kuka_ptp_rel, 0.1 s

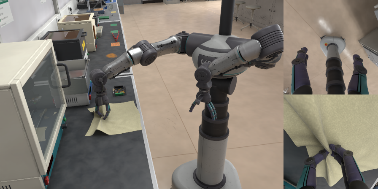R joints 99 8 -33 33 -139 69 24, 468 -296 12, 7 10 -99, -61 79 3, 0, tips 0 -7 96, 8 2 96, -8 0 98. L joints 123 16 52 117 110 54 -6, 271 52 42, 0 0 -100, 0 -100 0, 83, tips 0 50 96, 8 -49 97, -8 -49 97. Torso joints 262. Camera 1039 396 569, -68 -57 -47, -62 78 -6

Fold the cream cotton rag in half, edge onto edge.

R: PTP_REL {A1 4.36, A2 -3.33, A3 -0.65, A4 8.46, A5 -0.06, A6 -4.30, A7 -2.28}
R: SET_thumb({thumb_x 0.0, thumb_y -1.8, thumb_z 0.6})
R: SET_index({index_x 0.0, index_y 1.5, index_z 0.6})
R: SET_middle({middle_x 0.0, middle_y 1.5, middle_z 0.4})
L: PTP_REL {A1 0.08, A2 0.11, A3 -0.05, A4 0.20, A5 -0.09, A6 -0.08, A7 0.09}
